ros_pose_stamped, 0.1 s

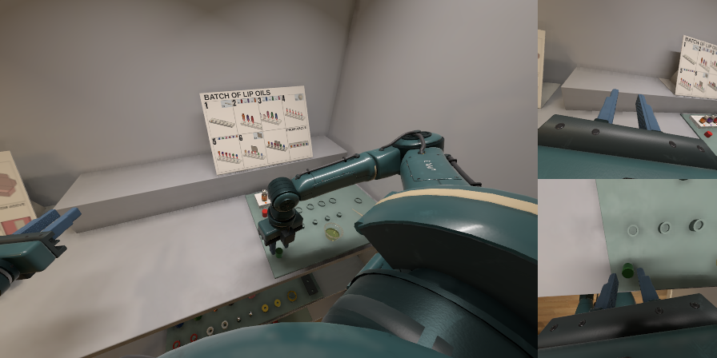R 314 -256 56, 0 0 -100, -16 -99 0, 33. L 562 141 244, 86 -50 -14, -50 -86 0, 32. Base. Head -37 38. Camera 98 -53 536, 63 -48 -61, -61 -79 0
right_pose: {position: {x: 0.3144, y: -0.2563, z: 0.0556}, orientation: {x: -0.997, y: 0.080, z: -0.002, w: 0.002}}
right_gripper: {position: 0.0335}
left_pose: {position: {x: 0.5618, y: 0.1407, z: 0.2444}, orientation: {x: 0.729, y: -0.195, z: 0.633, w: 0.172}}
left_gripper: {position: 0.0318}
base: {forward: 0.0000, left: 0.0000, turn_left: 0.000}
head: {pan: -0.654, tilt: 0.659}

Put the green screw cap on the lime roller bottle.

right_pose: {position: {x: 0.3143, y: -0.2581, z: 0.0466}, orientation: {x: -0.997, y: 0.081, z: -0.002, w: 0.002}}
base: {forward: -0.0001, left: 0.0000, turn_left: 0.000}
head: {pan: -0.652, tilt: 0.659}
